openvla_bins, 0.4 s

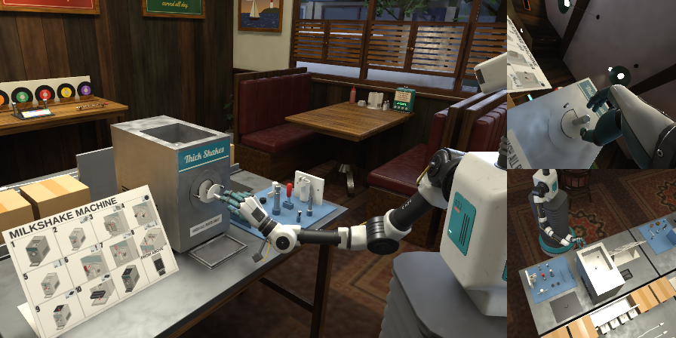R -86 112 1228, -75 -26 61, -28 -71 -65, 41, tips 15 18 124, 23 74 126, 6 74 125, -10 41 65, -21 39 60. Base. Camera 759, 3 -93 -36

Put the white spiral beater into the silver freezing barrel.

119 125 135 128 128 128 89 128 130 128 128 128 128 128 128 128 128 128 128 128 128 128 128 128 128
